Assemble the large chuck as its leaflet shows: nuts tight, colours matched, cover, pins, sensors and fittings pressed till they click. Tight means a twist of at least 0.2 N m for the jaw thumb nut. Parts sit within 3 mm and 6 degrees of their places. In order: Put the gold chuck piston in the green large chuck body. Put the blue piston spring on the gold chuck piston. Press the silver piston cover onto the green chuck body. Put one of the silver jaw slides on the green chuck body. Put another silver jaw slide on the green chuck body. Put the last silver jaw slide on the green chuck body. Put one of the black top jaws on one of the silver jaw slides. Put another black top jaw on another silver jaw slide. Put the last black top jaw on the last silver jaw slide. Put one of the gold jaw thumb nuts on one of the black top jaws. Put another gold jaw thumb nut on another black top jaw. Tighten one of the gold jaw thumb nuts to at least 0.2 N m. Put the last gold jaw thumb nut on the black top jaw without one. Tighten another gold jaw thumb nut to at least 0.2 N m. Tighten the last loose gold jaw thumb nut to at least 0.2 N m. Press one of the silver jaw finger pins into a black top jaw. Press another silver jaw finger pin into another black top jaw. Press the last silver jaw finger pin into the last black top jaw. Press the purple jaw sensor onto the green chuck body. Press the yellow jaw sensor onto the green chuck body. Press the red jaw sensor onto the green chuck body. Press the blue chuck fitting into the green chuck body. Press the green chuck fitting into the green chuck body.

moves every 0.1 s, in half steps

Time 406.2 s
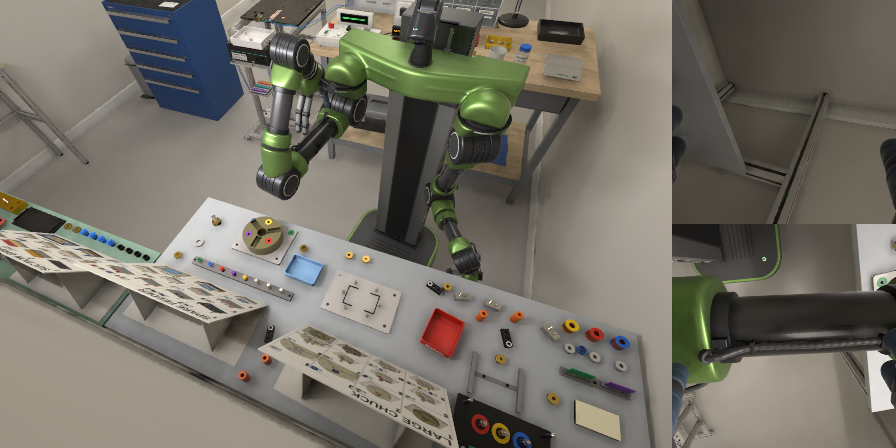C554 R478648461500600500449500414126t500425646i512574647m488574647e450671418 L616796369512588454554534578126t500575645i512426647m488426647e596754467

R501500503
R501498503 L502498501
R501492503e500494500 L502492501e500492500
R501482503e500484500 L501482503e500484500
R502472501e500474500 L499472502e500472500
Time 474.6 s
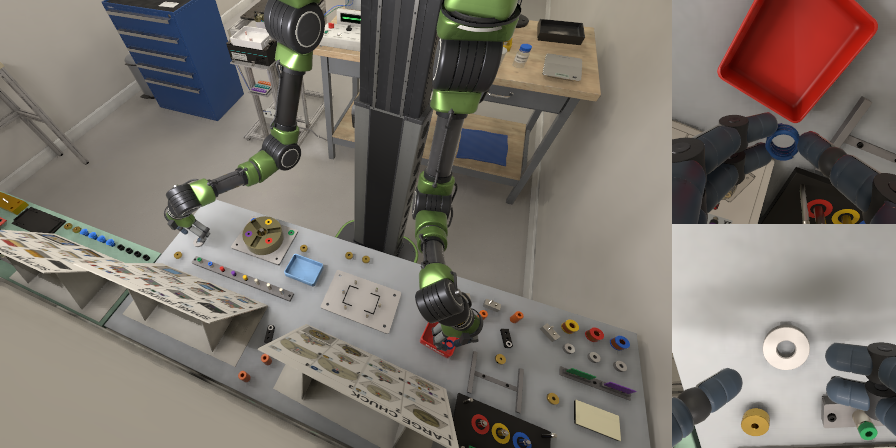C554 R366727406500600500594500465050t500466631i512533632m488533632e448678457 L561713308500600491600499491014t500518645i512487647m488485647e561680396

L406492535506538501500
L402492538507542499500
L396492541507544499500
L393492542507546499500
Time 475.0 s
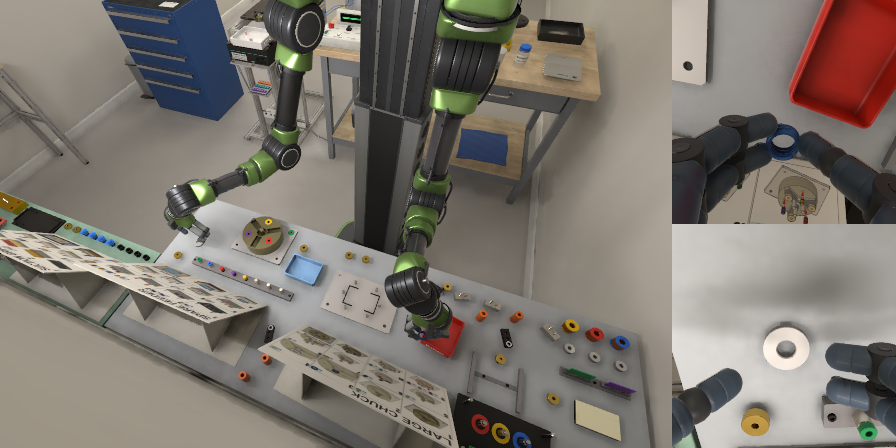C554 R366727406500600500594500465050t500466631i512533632m488533632e448678457 L544711314500600495595499468014t500518645i512487647m488485647e558681399

L393492544507546499500
L394494545507546499500t500495498
L394494547507546499500
L395494548504544500500m500505498
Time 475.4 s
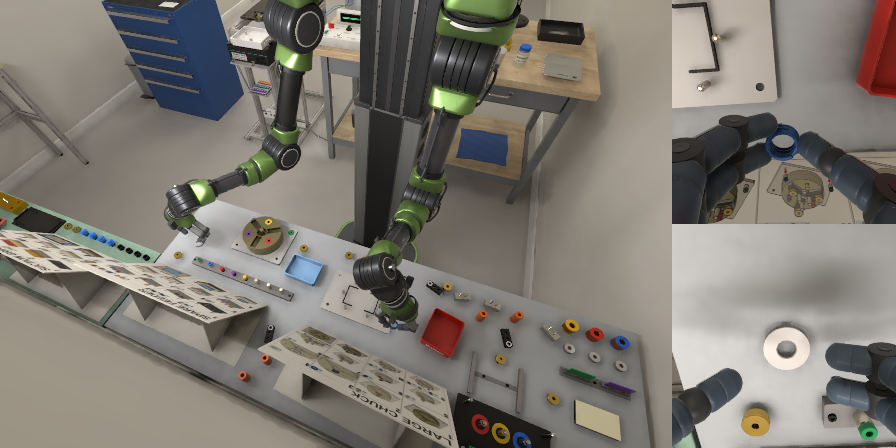C554 R366727406500600500594500465050t500466631i512533632m488533632e448678457 L526711321500600499583499444014t500517645i512487647m488485647e555681402

L396494550504544500500t500496499
L396496550502542501500
L397498553502542501500
L397498553501542503500
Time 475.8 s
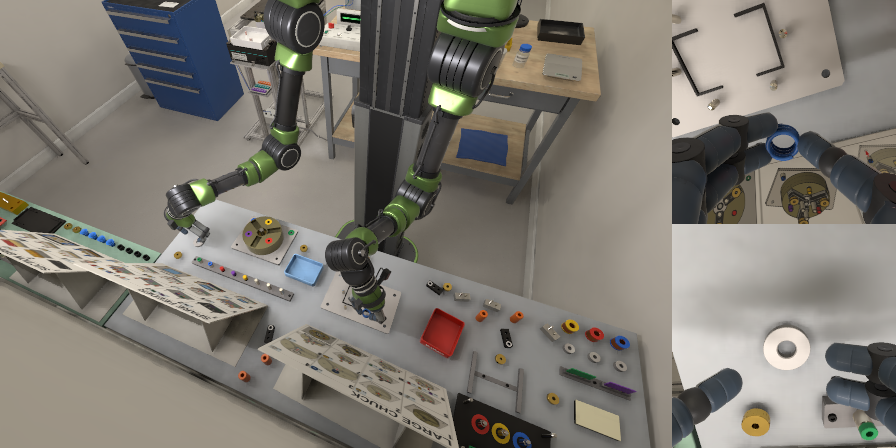C554 R366727407500600500594500465050t500466631i512533632m488533632e448678457 L509710329501600500567500425014t500518645i512487647m488486647e552681404

L398498556501542503500t500495498
L399498558499542502500t500495499
L400500561500540500500
L399500563500540500500
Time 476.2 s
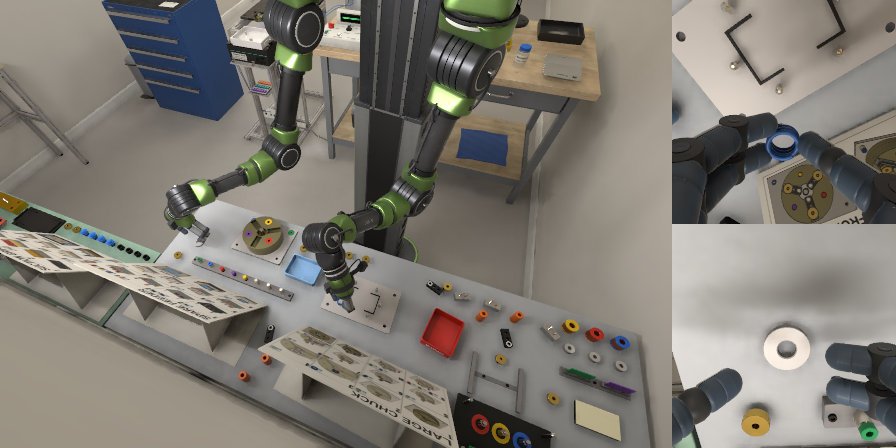C554 R366727407500600500594500465050t500466631i512533632m488533632e448678457 L492710339501600500547499412014t500518645i512487647m488486647e548680406

L400500565502540501500
L398502569501540503500
L397502573501538503500
L397502577501538503500
